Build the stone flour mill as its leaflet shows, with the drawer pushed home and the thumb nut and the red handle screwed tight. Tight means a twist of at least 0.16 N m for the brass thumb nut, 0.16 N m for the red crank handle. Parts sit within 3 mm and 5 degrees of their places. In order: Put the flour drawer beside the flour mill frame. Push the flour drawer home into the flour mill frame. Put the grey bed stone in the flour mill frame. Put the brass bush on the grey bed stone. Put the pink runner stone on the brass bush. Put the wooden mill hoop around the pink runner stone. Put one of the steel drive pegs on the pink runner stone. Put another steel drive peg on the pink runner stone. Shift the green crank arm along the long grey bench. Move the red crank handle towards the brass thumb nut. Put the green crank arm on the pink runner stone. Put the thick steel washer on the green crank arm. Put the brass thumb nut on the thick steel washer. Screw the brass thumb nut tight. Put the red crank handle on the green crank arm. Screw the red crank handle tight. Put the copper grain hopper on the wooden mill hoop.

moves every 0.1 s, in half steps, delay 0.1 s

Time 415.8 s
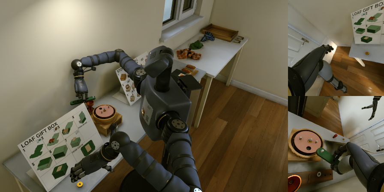C538 R420734537491599495546500411023t515526624i523563625m506563625r490543556l478542551e470690609 L465705385500600500599500517096t515528614i521379614m504378615r487378612l471382591e554684350

B471500500
B457500500
B449500500
B449500500
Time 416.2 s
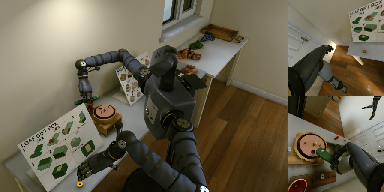C538 R429734540491600495546500411023t515526624i523563625m506563625r490543556l478542551e479691613 L473705388500600500599500517096t515528614i521379614m504378615r487378612l471382591e564684354

B456500500
B469500500
hold
R492502498
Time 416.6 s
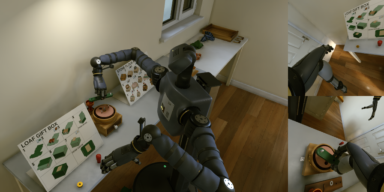C538 R448733547490599495546500411023t515526624i523563625m506563625r490543556l478542551e497690619 L493704395499600500599501517096t515528614i521379614m504378615r487378612l471382591e581684360

hold
hold
hold
hold
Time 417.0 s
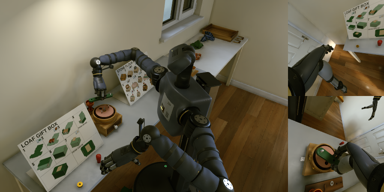C538 R447734547491599495546500411023t515526624i523563625m506563625r490543556l478542551e497690619 L492705395500600500599500517096t515528614i521379614m504378615r487378612l471382591e582684360

hold
hold
R509512499500482500500
R526524497499464502500
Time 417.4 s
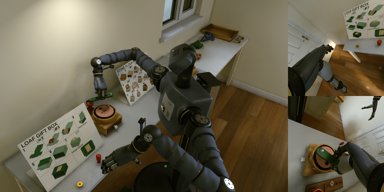C538 R447734547491599495547500412023t515526624i523563625m506563625r490543556l478542551e497691619 L492705395500600500599500517096t515528614i521379614m504378615r487378612l471382591e582684360

R537534497501450502500
R539536495501444502500
R533532495499450502500
R524522497499464502500
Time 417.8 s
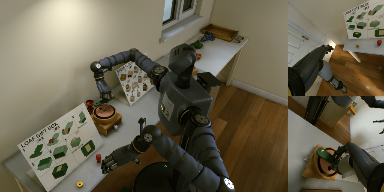C538 R455741546491599492575501434023t515526624i523563625m506563625r490543556l478542551e494693617 L492705395500600500599500517096t515528614i521379614m504378615r487378612l471382591e582684360

R513510500500482500500
hold
hold
R501500498500500500500
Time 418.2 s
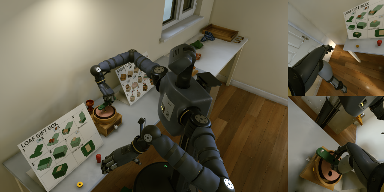C538 R457744546492599491583501444023t515526624i523563625m506563625r490543556l478542551e493693617 L492705395500600500599500517096t515528614i521379614m504378615r487378612l471382591e582684360

hold
hold
hold
R502506501
R504516501500498500500
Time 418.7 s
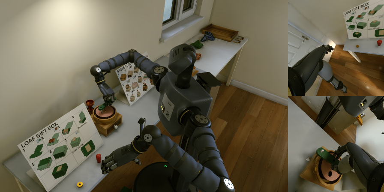C538 R457744546492599491583501444023t515526624i523563625m506563625r490543556l478542551e493693617 L492705395500600500599500517096t515528614i521379614m504378615r487378612l471382591e582684360

R504518501
R502516501
R500514500
R500514500
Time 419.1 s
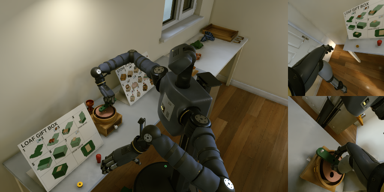C538 R458747546492599490583501445023t515526624i523563625m506563625r490543556l478542551e493694617 L492705395500600500599500517096t515528614i521379614m504378615r487378612l471382591e582684360

R500514500
R500514500
R500508500
hold
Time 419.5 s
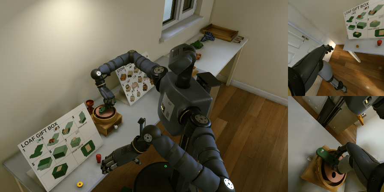C538 R458750546492599490583501445023t515526624i523563625m506563625r490543556l478542551e493694616 L492705395500600500599500517096t515528614i521379614m504378615r487378612l471382591e582684360

hold
R502510501
R502522501
R500518500
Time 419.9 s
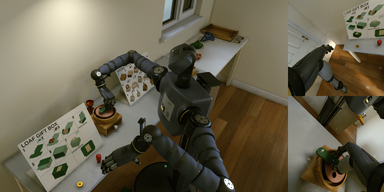C538 R458752546492599490583501445023t515526624i523563625m506563625r490543556l478542551e493695616 L492705395500600500599500517096t515528614i521379614m504378615r487378612l471382591e582684360

hold
Rt501522493i499489497m500489495
R500500500502500501500
hold
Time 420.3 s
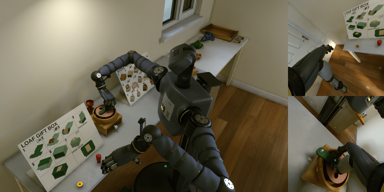C538 R458754546492599490583501445023t515526624i523563625m506563625r490543556l478542551e492695616 L492705395500600500599500517096t515528614i521379614m504378615r487378612l471382591e582684360

hold
Rt500517496i499492498m499492497
Rt500506499i500497499m500497499
Rt500499500i500501500m500501500
